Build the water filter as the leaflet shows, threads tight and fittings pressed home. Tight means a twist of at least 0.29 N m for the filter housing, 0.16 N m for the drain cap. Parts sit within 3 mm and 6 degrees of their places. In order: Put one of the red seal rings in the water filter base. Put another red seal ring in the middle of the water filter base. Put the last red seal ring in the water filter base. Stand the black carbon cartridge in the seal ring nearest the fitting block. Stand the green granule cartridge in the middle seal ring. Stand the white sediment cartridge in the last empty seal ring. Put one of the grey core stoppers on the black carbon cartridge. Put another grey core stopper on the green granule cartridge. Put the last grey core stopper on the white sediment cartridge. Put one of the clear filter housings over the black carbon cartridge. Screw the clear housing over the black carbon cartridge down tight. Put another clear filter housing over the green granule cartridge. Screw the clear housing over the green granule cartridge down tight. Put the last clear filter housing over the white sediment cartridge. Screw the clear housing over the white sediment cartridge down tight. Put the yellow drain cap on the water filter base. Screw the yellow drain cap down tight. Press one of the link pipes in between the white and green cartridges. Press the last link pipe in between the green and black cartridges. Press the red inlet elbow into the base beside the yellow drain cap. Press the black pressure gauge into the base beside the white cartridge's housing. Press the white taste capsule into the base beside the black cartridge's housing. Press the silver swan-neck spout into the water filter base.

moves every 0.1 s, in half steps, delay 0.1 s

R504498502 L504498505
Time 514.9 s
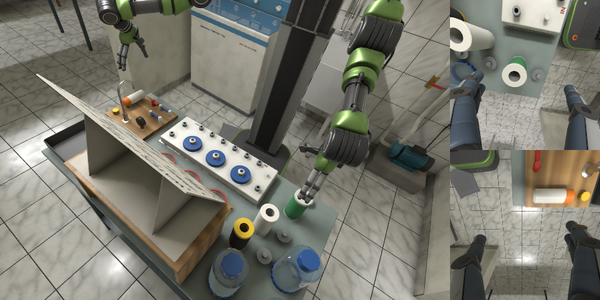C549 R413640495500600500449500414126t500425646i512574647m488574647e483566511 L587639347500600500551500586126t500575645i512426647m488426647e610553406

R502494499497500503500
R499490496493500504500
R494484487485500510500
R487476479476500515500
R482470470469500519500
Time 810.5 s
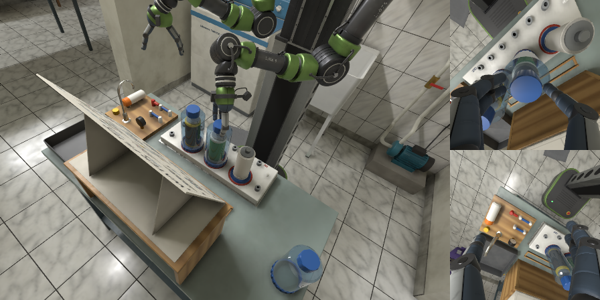C549 R452610473500600500600500501126t500425645i512574646m488574646e548582496 L512629389499600500524500403060t500539645i512462646m488462646e594581419

L503498500499456499500
L503498500500470500500
L503498500
hold
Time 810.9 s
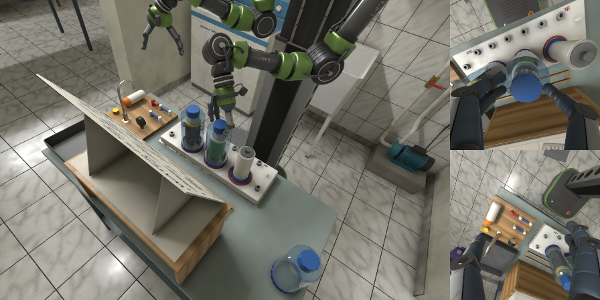C549 R452610473500600500600500501126t500425645i512574646m488574646e548582496 L512628389499600499550500413060t500539645i512462646m488462646e589580419

hold
Lt500495500i500505500m500505500
hold
Li500505500m500505500
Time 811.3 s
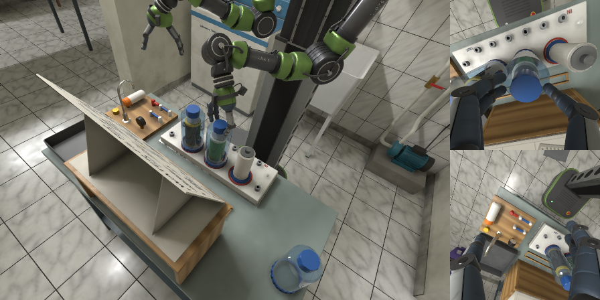C549 R452610473500600500600500501126t500425645i512574646m488574646e548582496 L512628389499600500552500415059t500538645i512462646m488463646e589580418

Lt500495500i500505500m500505500
Li500505500m500505500
Lt500496500i500505500m500505500
Lt500501500i500505500m500505500
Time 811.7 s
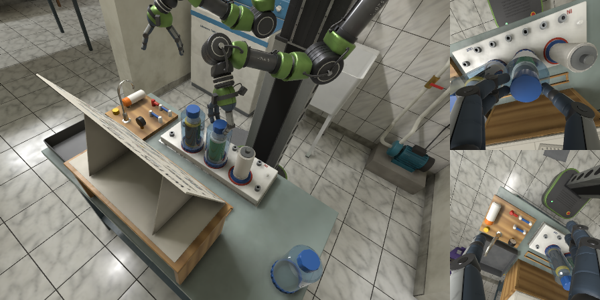C549 R452610473500600500600500501126t500425645i512574646m488574646e548582496 L512628389499600500552500415047t500533645i512469647m488469647e589580418

Li500505500m500505500
Li500505500m500505500
Lt500496500i500502500m500502500
Lt500490498i500505498m500505498
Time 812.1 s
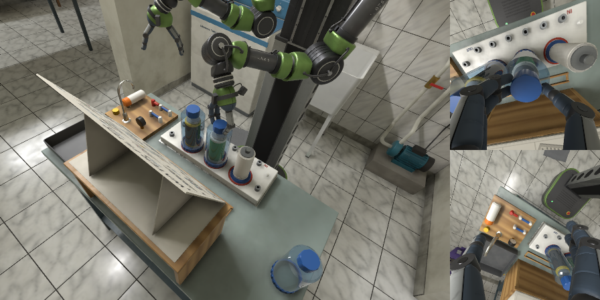C549 R452610473500600500600500501126t500425645i512574646m488574646e548582496 L512628389499600500552500415044t500534645i512473647m488473647e589580418

Lt500484496i500509497m500509497
L503500500500504500500t500484496i500511497m500511497
L503500500500512500500i500512497m500512497
L501500501500522500500
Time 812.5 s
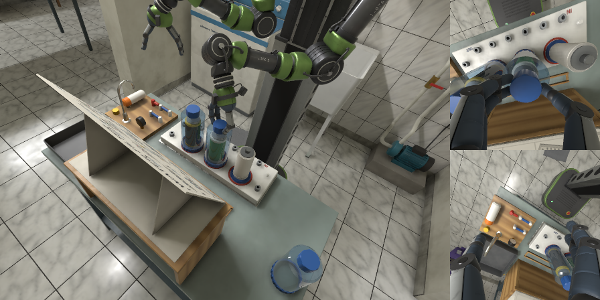C549 R452610473500600500600500501126t500425645i512574646m488574646e548582496 L513629389499600500552500414040t500531645i512474646m488474646e589580418

L501500501500530500500
L501500501500542500500
L501500501500558500500
L501500501500572500500
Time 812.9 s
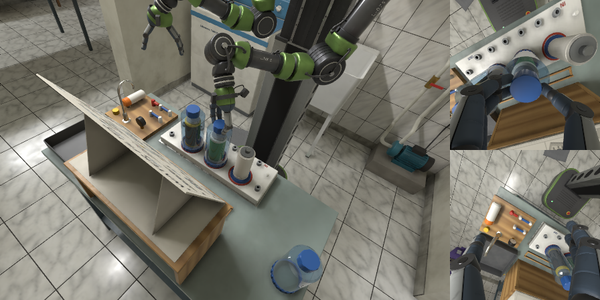C549 R452610473500600500600500501126t500425645i512574646m488574646e548582496 L513629389500600500536500407040t500531645i512474646m488474646e591581419

L501500501500580500500
L501500501499582501500
L501500501499582501500
L501500501499582501500
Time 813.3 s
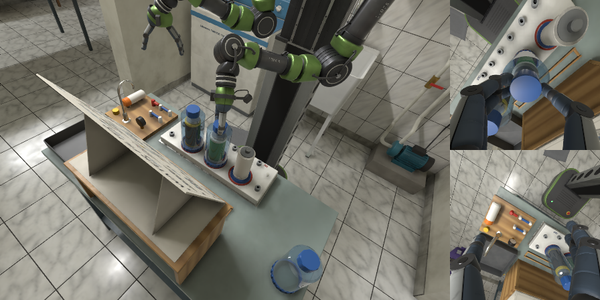C549 R452610473500600500600500501126t500425645i512574646m488574646e548582496 L513629389500600501495501400040t500531645i512474646m488474646e597582420

L501500501499582501500
L501500501499582501500
L501500501499582501500
L501500501500582503500
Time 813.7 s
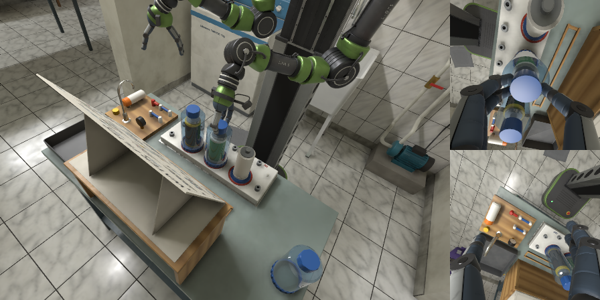C549 R452610473500600500600500501126t500425645i512574646m488574646e548582496 L513629389500600500452500412040t500531645i512474646m488474646e604583421

L501500501501582501500
L500498500501576501500
L499498501499564501500
L499498501499546501500
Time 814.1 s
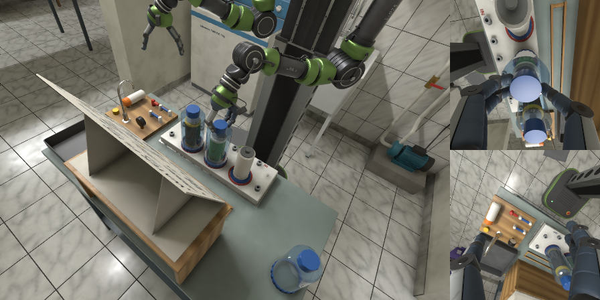C549 R452610473500600500600500501126t500425645i512574646m488574646e548582496 L513629389500600501420501440040t500531645i512474646m488474646e609584421

L499498501499528501500
hold
hold
hold
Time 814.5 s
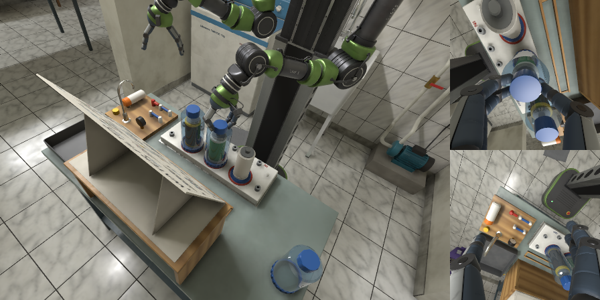C549 R452610473500600500600500501126t500425645i512574646m488574646e548582496 L513629389500600500411500454040t500531645i512474646m488474646e610584421

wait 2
Lt500493499i500506499m500506499
Lt500501500i500501500m500501500
Lt500502500i500499500m500499500
Lt500503500i500498500m500498500
Lt500503500i500497500m500497500
Lt500508500i500490500m500490500
Lt500505501i500489500m500489500
